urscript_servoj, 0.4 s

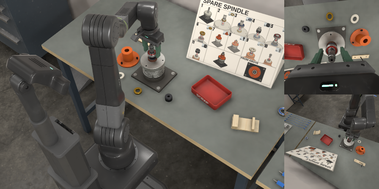R joints -26 20 91 0 69 26, 464 127 162, 0 0 -100, 0 100 0, 58. Torso joints 421. Base. Camera -405 -671 1349, 43 45 -78, 64 -77 -9
servoj([-0.4593, 0.3496, 1.5896, -0.0006, 1.2028, 0.4584])
rq_move(121)
set_torso([0.421])
set_base([0.000, 0.000, 0.0000])

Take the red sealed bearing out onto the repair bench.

servoj([-0.4591, 0.3507, 1.5877, -0.0012, 1.2045, 0.4584])
rq_move(252)
set_base([0.000, 0.000, 0.0002])
